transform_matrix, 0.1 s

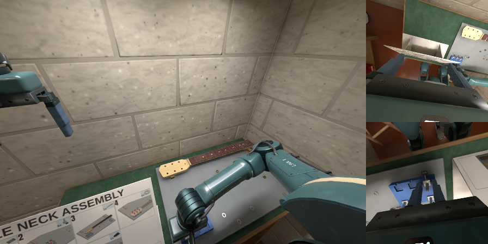R 248 -103 54, 0 2 -100, 1 100 2, 26. L 414 184 448, 0 0 -100, 0 -100 0, 110. Base. Head -22 32. Camera 112 -33 608, 79 -32 -53, -37 -93 0
right matrix: -1.000 0.009 0.003 0.248 0.009 1.000 0.016 -0.103 -0.003 0.016 -1.000 0.054; gripper: 0.026
left matrix: 1.000 0.000 0.000 0.414 0.000 -1.000 0.000 0.184 0.000 0.000 -1.000 0.448; gripper: 0.110
base: 0.000 0.000 0.000
head: -0.383 0.560

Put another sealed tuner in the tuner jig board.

right matrix: -1.000 0.000 0.003 0.249 0.000 1.000 0.016 -0.105 -0.003 0.016 -1.000 0.081; gripper: 0.034
